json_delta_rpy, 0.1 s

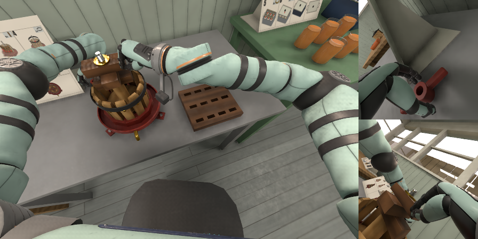R 465 179 258, 25 66 -71, 26 66 70, 0, tips 10 35 104, 16 40 105, 6 38 53. L 618 469 21, 0 0 -100, 39 -92 0, 56, tips 13 -5 105, 20 -74 106, 5 -74 106. Base. Camera 187 7 498, 46 5 -89, 7 -100 -2

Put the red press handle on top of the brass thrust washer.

{"left": {"position": {"x": -0.4, "y": -0.5, "z": -0.7}, "rotation": {"roll": -0.1, "pitch": 0.0, "yaw": -0.2}, "grip": 0.66, "thumb": {"thumb_x": -0.1, "thumb_y": -2.7, "thumb_z": 0.0}, "index": {"index_x": 0.0, "index_y": 1.6, "index_z": 0.0}, "middle": {"middle_x": 0.1, "middle_y": 3.3, "middle_z": 0.0}}}
